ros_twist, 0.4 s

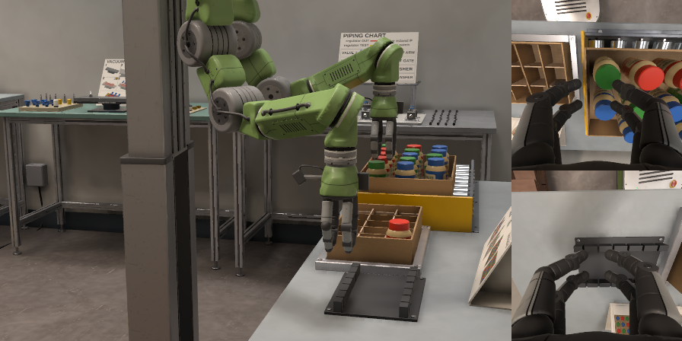R 363 -441 62, 0 0 -100, 9 100 0, 24, tips 19 -20 146, 18 20 146, -18 20 146, -18 -20 147. L 437 174 131, 0 -1 -100, 11 99 -1, 44, tips 19 30 146, 18 -30 146, -18 -31 146, -18 30 146. Base. Camera 454 -1881 474, -17 97 -19, 99 17 -1

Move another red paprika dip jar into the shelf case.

right_twist: {linear: {x: 0.000, y: 0.000, z: 0.000}, angular: {x: 0.00, y: 0.00, z: 0.00}}
right_gripper: {position: 0.024}
right_thumb: {thumb_x: 0.000, thumb_y: 0.000, thumb_z: 0.000}
right_index: {index_x: 0.000, index_y: 0.000, index_z: 0.000}
right_middle: {middle_x: 0.000, middle_y: 0.000, middle_z: 0.000}
right_ring: {ring_x: 0.000, ring_y: 0.000, ring_z: 0.000}
left_twist: {linear: {x: -0.021, y: 0.193, z: 0.012}, angular: {x: 0.00, y: 0.00, z: 0.00}}
left_gripper: {position: 0.044}
left_thumb: {thumb_x: 0.000, thumb_y: 0.000, thumb_z: 0.000}
left_index: {index_x: 0.000, index_y: 0.000, index_z: 0.000}
left_middle: {middle_x: 0.000, middle_y: 0.000, middle_z: 0.000}
left_ring: {ring_x: 0.000, ring_y: 0.000, ring_z: 0.000}
cmd_vel: {linear: {x: 0.000, y: 0.000}, angular: {z: 0.000}}
